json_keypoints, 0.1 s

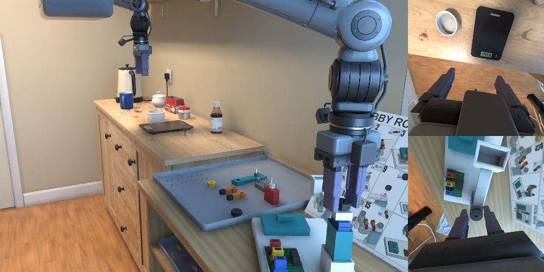R 328 -744 167, -1 0 -100, 100 -6 -1, 37. L 319 473 283, 0 0 -100, 0 -100 0, 94. Base. Camera -132 -1178 441, 40 88 -26, 91 -42 0
{"right": {"points": [328.2, -743.3, 287.0, 299.3, -742.0, 167.2, 355.8, -745.5, 166.9]}, "left": {"points": [319.4, 472.8, 402.6, 319.3, 415.8, 282.6, 319.4, 529.8, 282.6]}, "base": [0.0, 0.0, 0.000]}

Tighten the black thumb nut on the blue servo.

{"right": {"points": [328.4, -743.4, 287.7, 301.6, -754.3, 167.8, 354.4, -733.9, 167.5]}}
